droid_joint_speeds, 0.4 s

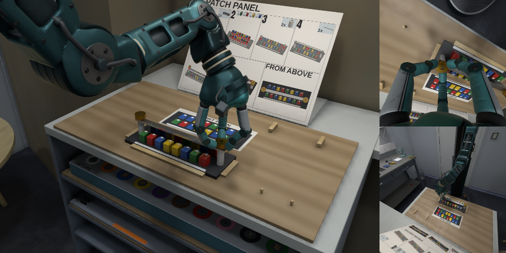R joints 31 27 69 -40 -95 -94, 427 -290 74, -1 1 -100, 52 85 0, 20, tips 0 -19 151, 16 9 150, -15 9 151. Torso joints 827. Base. Camera -178 -289 464, 86 9 -51, 10 -99 0

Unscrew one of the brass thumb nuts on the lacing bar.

[0.16, -0.40, 0.63, 0.70, 1.00, -1.93, 0.97, 0.000, 0.017, -0.012, -0.014, -0.010, -0.015, 0.015, -0.009, -0.017, 0.000, 0.000, 0.000, 0.000]
